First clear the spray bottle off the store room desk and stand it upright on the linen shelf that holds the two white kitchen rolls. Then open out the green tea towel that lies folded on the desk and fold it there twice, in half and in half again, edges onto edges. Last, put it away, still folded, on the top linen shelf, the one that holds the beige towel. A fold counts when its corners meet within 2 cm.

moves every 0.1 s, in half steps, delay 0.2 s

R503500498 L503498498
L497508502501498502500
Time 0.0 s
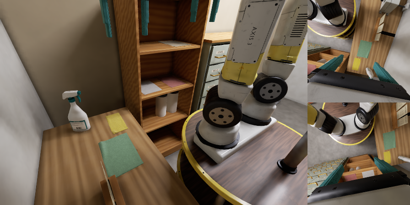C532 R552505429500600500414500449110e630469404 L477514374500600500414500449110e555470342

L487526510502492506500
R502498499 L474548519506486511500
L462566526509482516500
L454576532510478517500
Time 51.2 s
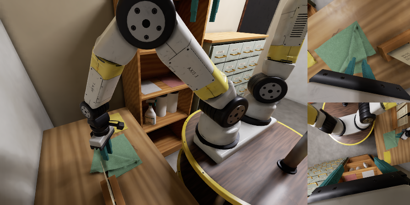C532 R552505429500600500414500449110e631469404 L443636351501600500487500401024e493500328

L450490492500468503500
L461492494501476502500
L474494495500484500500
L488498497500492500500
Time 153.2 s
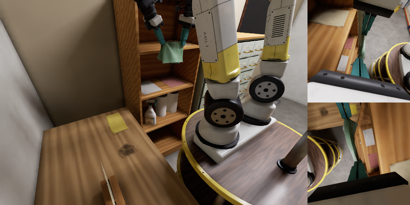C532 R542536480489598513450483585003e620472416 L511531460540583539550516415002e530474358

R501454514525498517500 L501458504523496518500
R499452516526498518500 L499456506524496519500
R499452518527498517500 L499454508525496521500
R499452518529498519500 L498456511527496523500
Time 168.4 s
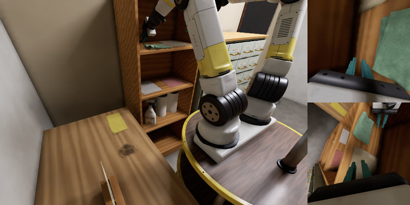C532 R559525525439575527432433531020e648479431 L480534520460559570515580441024e528480387

L533498498484524519500
L534500499483524520500e490504503
L534500499483524520500
L533500498483524520500
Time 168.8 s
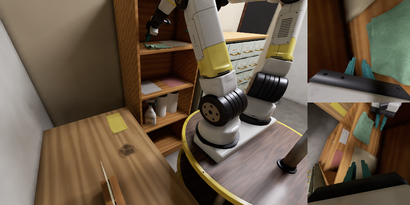C532 R559525525439575527432433531020e648479431 L487534520463562569491572431024e527480386

L533498498484524519500
L533498498484522519500
L532500496483522520500
L533500498483524520500
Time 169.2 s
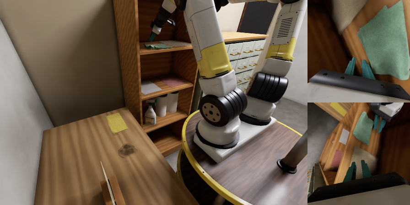C532 R559525525439575527432433531020e648479431 L494534520466566567468559426024e527480387

L533498498483524520500
L534498499483524520500
L533498501484524519500
L532498499484522519500
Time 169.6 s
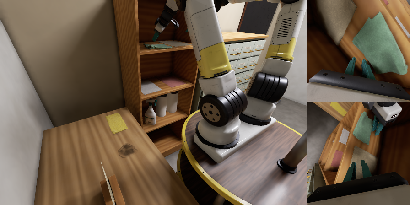C532 R559525525439575527432433531020e648479431 L502534520467569564446542427024e528481388

L530500497483522520500
L532500496483524520500
L534498495483524520500
L531498495484522519500
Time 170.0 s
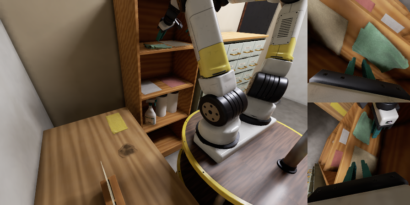C532 R559525525439575527432433531020e648479431 L509534521468572561428523435024e529481390

L530500497484522519500
L527500500486520518500
L519500499490514513500
L511498494495508506500
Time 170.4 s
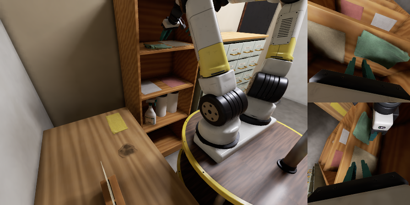C532 R559525525439575527432433531020e648479431 L516534521467575558416504446024e531482393

L505498496
hold
L500498497500500500500
hold
L499500498
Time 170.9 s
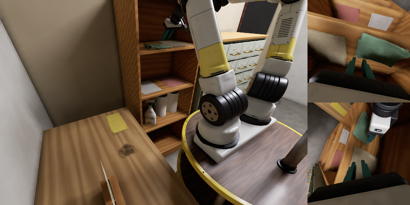C532 R559525525439575527432433531020e648479431 L517534520467575557414500449024e531482394

L491512504495500496500
L484524509488500494500
L486534508489500496500
L492534503496500498500
L497520500
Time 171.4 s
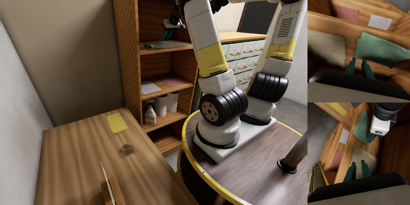C532 R559525525439575527432433531020e648479431 L515538522469579553414500449024e529485399

hold
hold
hold
L499500496
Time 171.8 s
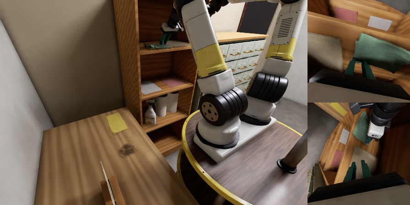C532 R559525525439575527432433531020e648479431 L514542523469580552414500449024e528486399

L499504496
L499508498e490508507
L499508498
L498508497
L500498497
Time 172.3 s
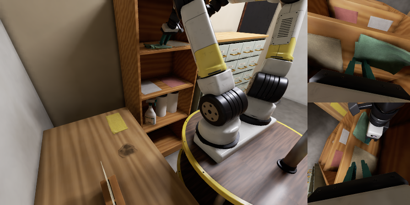C532 R559525525439575527432433531020e648479431 L514543523469580552414500449024e527486399

hold
hold
hold
hold
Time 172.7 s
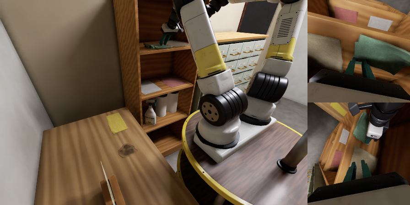C532 R559525525439575527432433531020e648479431 L514543523469580552414500449024e527486399

hold
L499500496
L499502496
L499502496500500500494
L496502495
L494504495
L492504493
L492504493499500498494
L492504493
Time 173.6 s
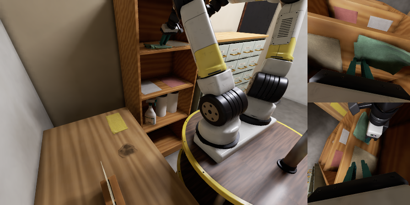C532 R559525525439575527432433531020e648479431 L513543522469579552414500449018e527486399

L492504493498500501496
L491504492
L492504493500500500497
L494504495
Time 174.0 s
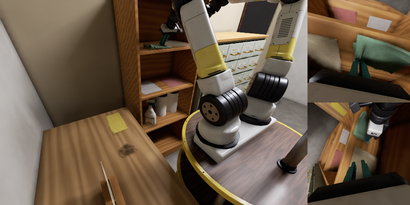C532 R559525525439575527432433531020e648479431 L512543522469580552414500450008e527486398

L495504496498498501497
hold
hold
L495490504504500502504
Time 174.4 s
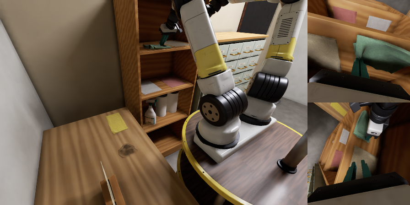C532 R559525525439575527432433531020e648479431 L512543521469580552414500449002e527486398

L490484513508500504500
L486486518508502504500
L485494521508502504500
L490498513
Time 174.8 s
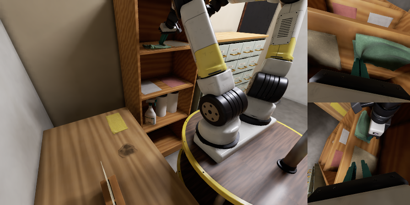C532 R559525525439575527432433531020e648479431 L510541524468577555414500449002e527486398

hold
L500496497
hold
hold
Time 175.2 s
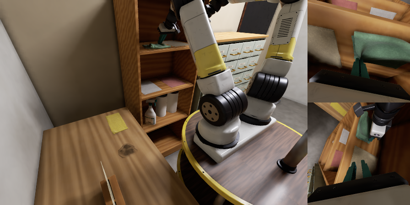C532 R559525525439575527432433531020e648479431 L509541526467575557414500450002e527487399

hold
L496498508504498502500
L490498520509498506500
L488496524510500507500
L490494520509500506500
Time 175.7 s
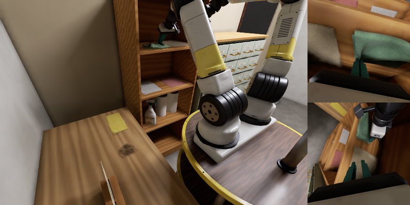C532 R559525525439575527432433531020e648479431 L508541529465573559414500449002e527487400

L496496511507500502500
hold
L499498496
hold
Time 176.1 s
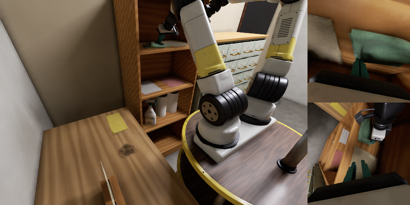C532 R559525525439575527432433531020e648479431 L506541532463569562414500449002e527488401

hold
L500498497
L500498497500500500515
L500502497500500500513
L500506497
L500506497
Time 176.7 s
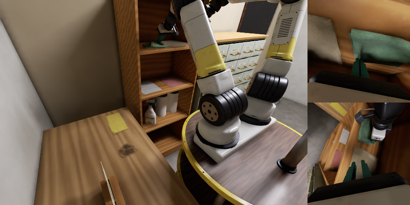C532 R559525525439575527432433531020e648479431 L506541532463569562414500449010e527488401

L503504498
L512504503
L522502509
L525500514
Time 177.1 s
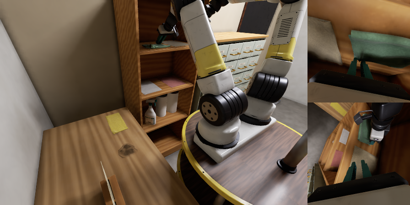C532 R559525525439575527432433531020e648479431 L508542533464570562414500449015e528488402

L527498513
L522496509
L515492504
L508476494
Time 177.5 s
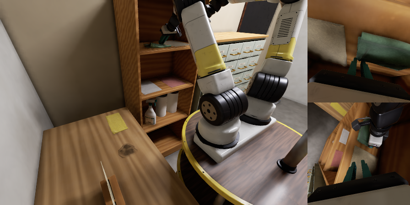C532 R559525525439575527432433531020e648479431 L513543536463570562414500449015e530489406

L500460483500500500495
L485454456
L471456430500500500495
L460464415499500498504
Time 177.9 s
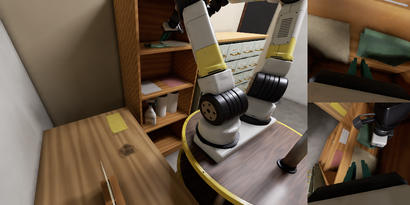C532 R559525525439575527432433531020e648479431 L513536532463570562414500449015e531486401

L458478416497500500504e486474431
L466488433497500500504
L476492453497500500504
L488494477499500498504
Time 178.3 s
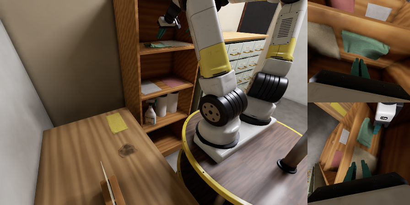C532 R559525524439575527432433531020e648479431 L504530515464570561414500449003e529479385

L497496492500500500490
hold
hold
L500512500499498498500
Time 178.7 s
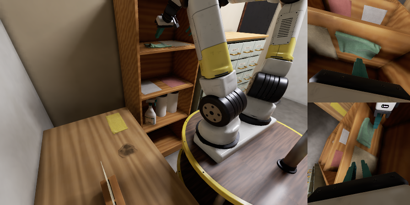C532 R559525525439575527432433531020e648479431 L503530513464570561414500449000e529478382

L500528503495498496500
L504542505494500495500
L504548505495500496500
L501542502496500498500
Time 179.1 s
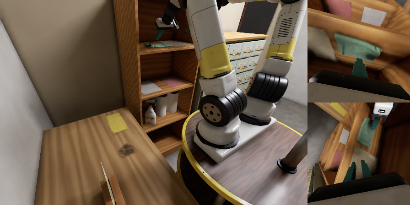C532 R559525525439575527432433531020e648479431 L503535514465573559414500449000e528480385

L502528499
L500512497
L500502497
hold
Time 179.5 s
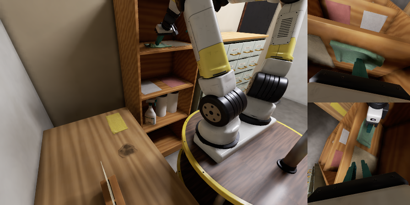C532 R559525525439575527432433531020e648479431 L503542514466574557414500449000e527481387

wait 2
L500500497
L500502497
L500502497
L502502493
L504502489
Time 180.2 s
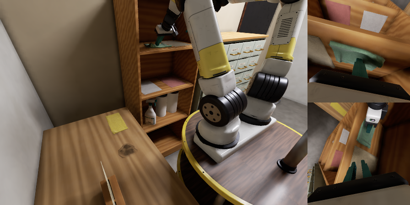C532 R559525525439575527432433531020e648479431 L503543514466574557414500449000e527481387

L509502481500498500500
L514500475500496500500
L516502471500496500500
L516502468500496500500
